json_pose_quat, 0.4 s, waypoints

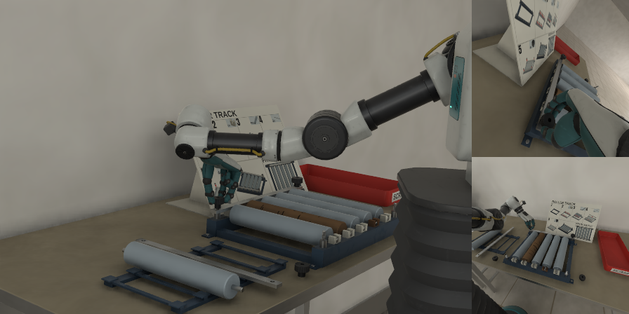R 542 -379 92, 0 0 -100, -59 -81 0, 22, tips 16 29 124, 25 66 125, 5 66 125, -10 41 57, -22 42 52. Base. Camera 327 1306 532, 10 -98 -19, -99 -11 5
{"arm": {"position": [0.542, -0.379, 0.092], "rotation": [0.000, -0.950, 0.312, 0.000], "gripper": 0.022, "thumb": [0.016, 0.029, 0.124], "index": [0.025, 0.066, 0.125], "middle": [0.005, 0.066, 0.125], "ring": [-0.010, 0.041, 0.057], "little": [-0.022, 0.042, 0.052]}, "base": [0.000, 0.000, 0.000]}

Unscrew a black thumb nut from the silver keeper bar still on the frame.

{"arm": {"rotation": [0.001, -0.985, 0.172, 0.001], "gripper": 0.008, "thumb": [0.019, 0.064, 0.107], "index": [0.021, 0.045, 0.117], "middle": [0.006, 0.049, 0.117], "ring": [-0.011, 0.043, 0.056], "little": [-0.021, 0.042, 0.051]}}
